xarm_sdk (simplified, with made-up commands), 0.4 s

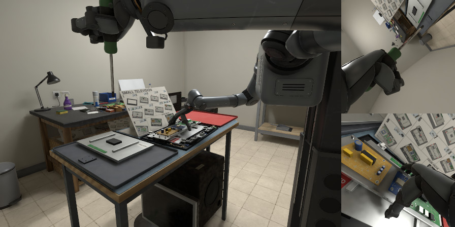R 524 -241 32, -7 2 -100, 97 -24 -7, 96, tips 17 -18 119, 31 120 114, 6 119 118, -19 118 115. L 514 492 453, 88 45 -12, -44 89 13, 0, tips 23 -35 93, 25 -44 66, 6 -40 67, -13 -38 59. Base. Camera 195 796 370, 34 -91 -22, -94 -35 -1
right.set_servo_cartesian([523.6, -240.7, 32.4, -176.0, -0.1, 75.8])
right.set_gripper_position(850)
right.move_thumb(16.8, -17.9, 118.9)
right.move_index(30.7, 120.4, 114.3)
right.move_middle(5.6, 118.9, 117.6)
right.move_ring(-19.1, 117.6, 114.8)
left.set_servo_cartesian([514.1, 492.4, 453.4, 133.5, 79.6, 160.2])
left.set_gripper_position(0)
left.move_thumb(23.2, -35.3, 93.5)
left.move_index(24.8, -44.0, 66.4)
left.move_middle(5.6, -40.4, 66.6)
left.move_ring(-13.0, -37.5, 59.5)
base.move(0.0, 0.0, 0.0)

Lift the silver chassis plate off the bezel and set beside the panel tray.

right.set_servo_cartesian([523.6, -240.8, 32.4, -176.0, -0.1, 75.8])
right.move_thumb(16.8, -19.8, 118.3)
right.move_index(30.5, 120.5, 114.3)
right.move_middle(5.6, 119.0, 117.5)
right.move_ring(-19.0, 118.0, 115.0)
left.set_servo_cartesian([514.0, 492.2, 453.6, 133.8, 79.5, 160.5])
left.move_thumb(22.7, -36.1, 93.7)
left.move_index(24.8, -45.1, 63.9)
left.move_middle(5.6, -38.8, 60.0)
left.move_ring(-13.2, -39.7, 59.7)
